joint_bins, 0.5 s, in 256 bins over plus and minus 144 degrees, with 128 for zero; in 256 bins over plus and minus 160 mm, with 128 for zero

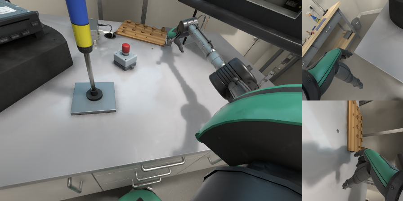R joints 64 59 -27 49 41 -48 -27, 620 -719 795, -2 -57 -82, 100 -4 0, 72, tips 15 -12 123, 15 106 123, 6 44 75, -10 40 66, -21 40 59. L joints 33 -6 15 139 -24 -116 1, 449 329 846, -2 0 -100, -82 -57 1, 96, tips 15 12 123, 21 -106 124, 4 -106 125, -13 -107 122, -28 -104 102. Torso joints 134. Base. Head -42 38. Camera 182 -58 1164, 39 -53 -75, -64 -74 18

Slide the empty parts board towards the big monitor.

103 159 129 158 154 132 149 192 128 128 128 128 128 128 128 128 128 128 128 128 128 128 128 128 128 128 128 128 128 128 255 128 128 128 128 128 128 128 128 128 128 128 128 128 128 128 128 128 128 128 128 128
